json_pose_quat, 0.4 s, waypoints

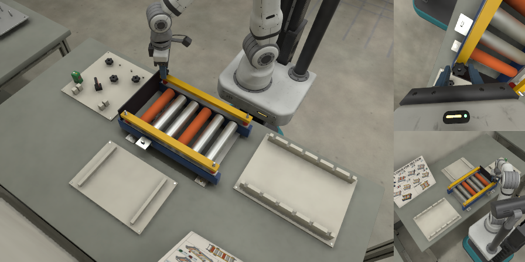R 335 -249 951, 0 0 -100, 84 54 0, 44. Base. Camera 910 269 1722, -46 -29 -84, -56 83 2
{"arm": {"position": [0.335, -0.249, 0.951], "rotation": [0.000, 0.482, 0.876, 0.001], "gripper": 0.044}, "base": [0.000, 0.000, 0.000]}

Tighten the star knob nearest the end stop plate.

{"arm": {"position": [0.336, -0.248, 0.951], "rotation": [0.000, 0.576, 0.817, 0.000], "gripper": 0.022}, "base": [0.000, 0.000, 0.001]}
